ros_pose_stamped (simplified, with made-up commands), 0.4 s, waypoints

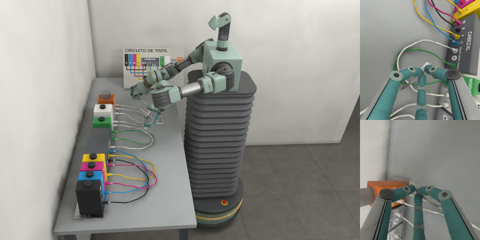R 544 -153 100, 57 -30 -77, -68 35 -64, 9, tips 0 -20 147, 8 1 144, -9 1 144. L 461 184 99, 39 51 -77, 48 61 64, 8, tips 0 20 147, 6 0 143, -11 -1 145. Base. Camera 474 1721 1181, -11 -82 -56, -99 10 4
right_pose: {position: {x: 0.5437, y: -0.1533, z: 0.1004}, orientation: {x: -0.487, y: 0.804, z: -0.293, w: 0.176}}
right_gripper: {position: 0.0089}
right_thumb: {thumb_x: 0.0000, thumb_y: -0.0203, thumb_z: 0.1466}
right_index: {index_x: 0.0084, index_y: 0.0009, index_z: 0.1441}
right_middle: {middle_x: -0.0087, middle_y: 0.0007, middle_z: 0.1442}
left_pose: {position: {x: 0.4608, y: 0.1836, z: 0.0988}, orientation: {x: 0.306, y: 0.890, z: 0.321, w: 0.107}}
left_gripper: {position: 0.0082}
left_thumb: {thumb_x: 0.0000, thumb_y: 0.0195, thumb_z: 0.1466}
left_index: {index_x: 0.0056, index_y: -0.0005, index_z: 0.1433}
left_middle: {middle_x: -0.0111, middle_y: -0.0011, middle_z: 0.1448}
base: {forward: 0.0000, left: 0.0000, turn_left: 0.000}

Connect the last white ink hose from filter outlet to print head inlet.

right_pose: {position: {x: 0.5544, y: -0.0542, z: 0.0972}, orientation: {x: -0.578, y: 0.741, z: -0.268, w: 0.211}}
right_gripper: {position: 0.0000}
right_index: {index_x: -0.0032, index_y: -0.0008, index_z: 0.1380}
right_middle: {middle_x: 0.0034, middle_y: -0.0010, middle_z: 0.1381}
left_pose: {position: {x: 0.5285, y: 0.2468, z: 0.0945}, orientation: {x: 0.508, y: 0.791, z: 0.288, w: 0.184}}
left_gripper: {position: 0.0000}
left_thumb: {thumb_x: 0.0000, thumb_y: 0.0196, thumb_z: 0.1462}
left_index: {index_x: -0.0076, index_y: 0.0026, index_z: 0.1353}
left_middle: {middle_x: 0.0014, middle_y: -0.0004, middle_z: 0.1390}
base: {forward: 0.0000, left: 0.0001, turn_left: 0.000}
